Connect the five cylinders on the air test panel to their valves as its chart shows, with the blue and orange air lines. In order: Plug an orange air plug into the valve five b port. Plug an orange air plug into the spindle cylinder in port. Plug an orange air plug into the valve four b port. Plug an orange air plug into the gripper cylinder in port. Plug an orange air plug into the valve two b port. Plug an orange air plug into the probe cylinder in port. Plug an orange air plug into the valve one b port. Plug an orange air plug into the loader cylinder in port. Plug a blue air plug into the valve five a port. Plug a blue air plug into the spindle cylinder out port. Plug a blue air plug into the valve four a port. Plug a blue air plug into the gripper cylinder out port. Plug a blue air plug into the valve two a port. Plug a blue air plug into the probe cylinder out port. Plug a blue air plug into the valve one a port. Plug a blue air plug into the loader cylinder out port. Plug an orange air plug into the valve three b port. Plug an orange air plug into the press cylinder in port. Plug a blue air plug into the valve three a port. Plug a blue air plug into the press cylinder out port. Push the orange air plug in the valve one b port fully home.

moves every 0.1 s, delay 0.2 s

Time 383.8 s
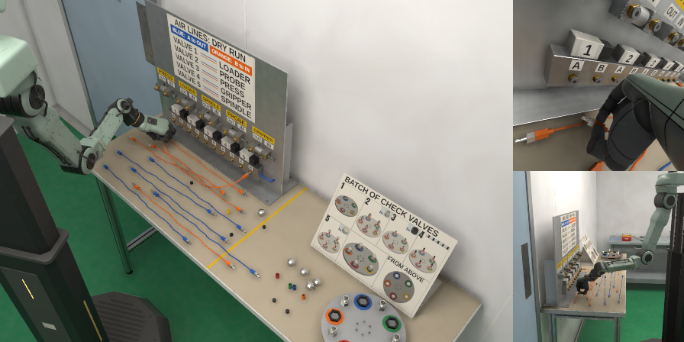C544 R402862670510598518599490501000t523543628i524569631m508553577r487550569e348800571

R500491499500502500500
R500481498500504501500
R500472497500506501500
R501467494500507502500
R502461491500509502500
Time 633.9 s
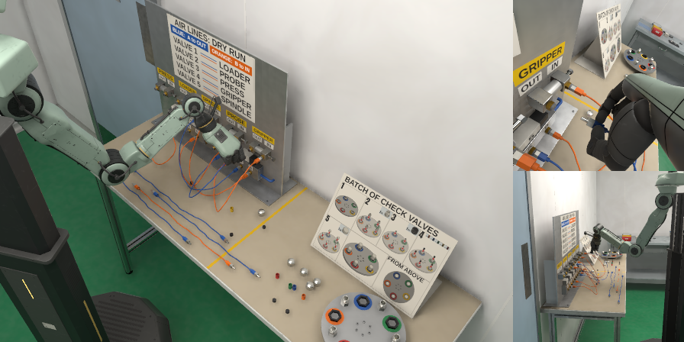C544 R482819592509597521573508432000t523543628i525567631m508554576r487552567e384794560

R505505508
hold
Rt502516491i503482488
Rt501512494i502486491m500500499
R501500501t500508497i501490494r500500499
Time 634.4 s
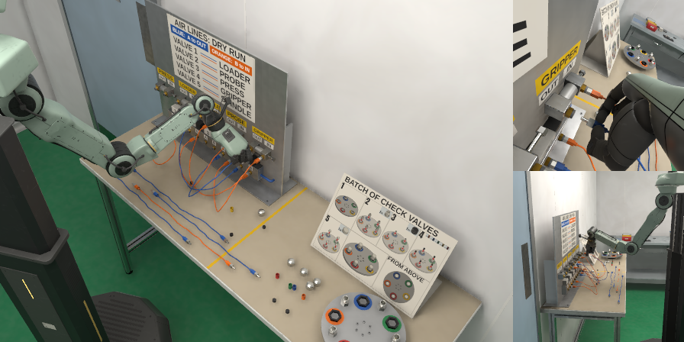C544 R486822597511597520569507428000t523543628i525567631m508554576r487552567e386792562

R502499502499500500500
R504499504498499501500
R504499504498499502500r500500501
R504499504499499502500
R504499504
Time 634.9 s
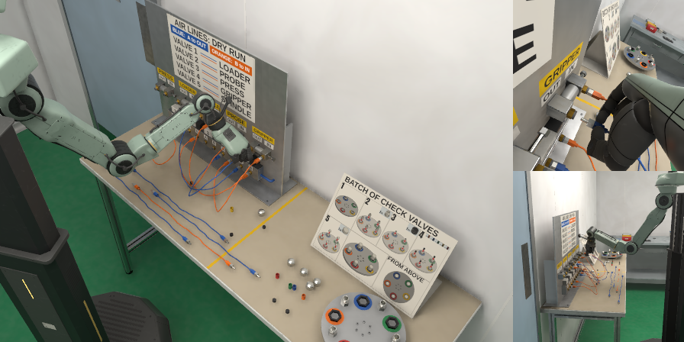C544 R487822598509598518570506429000t523542629i524567631m508554575r487552566e388790564

R503500503
R503500503501501499500
R502500503
R501500502501500499500
Rt501511495i502488493m500500501
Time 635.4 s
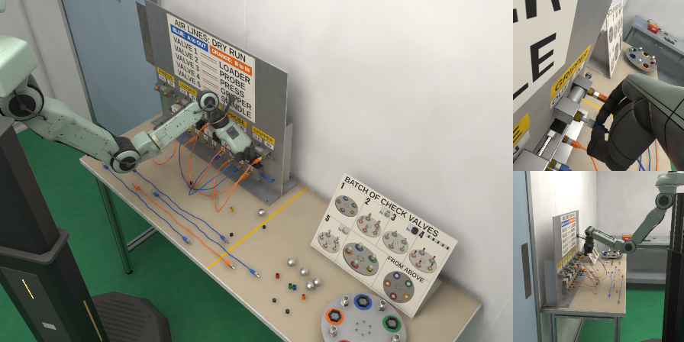C544 R489822600509598518570507429000t522542629i524567631m508554575r487552567e389789565

Rt502512494i503486492
Rt502514493i503485490
R501499502t502517491i504482488
R503499504500499499500t502519490i503481487
R504498506
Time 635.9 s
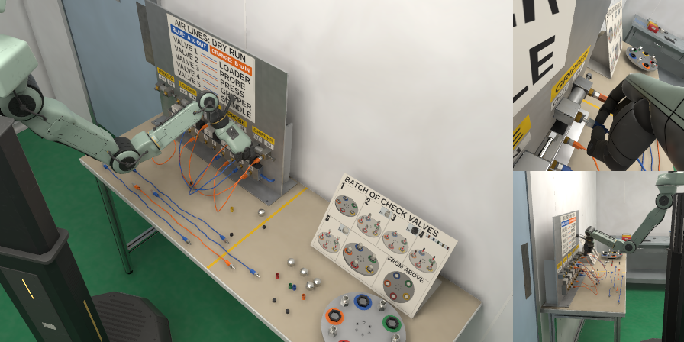C544 R489822600509598519570507429000t523542629i526567632m508554576r487552567e389789565

R504499506501499499500
R504499506
R505498506
R505498508
R506499509
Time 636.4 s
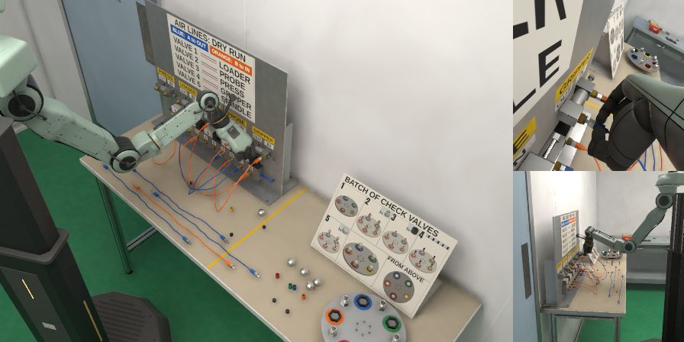C544 R491822601510597520570507429000t521543629i524567632m508554576r487552567e390788565

R506499509
R506499510501500498500
R506499510502500497500
R506498510
R507498510502499498500
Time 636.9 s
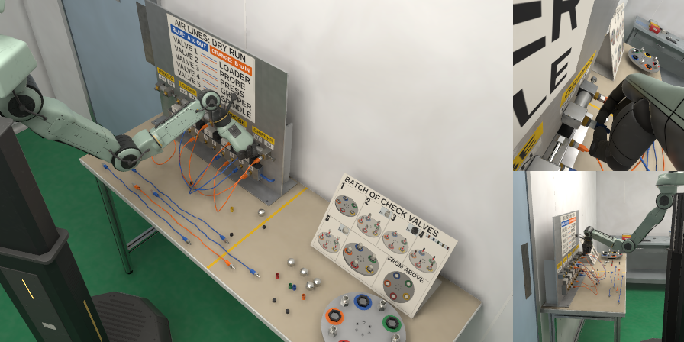C544 R492822602512597521570507429000t519543628i524568632m508554576r487552567e390788566

R501502502500500500500
hold
hold
hold
hold
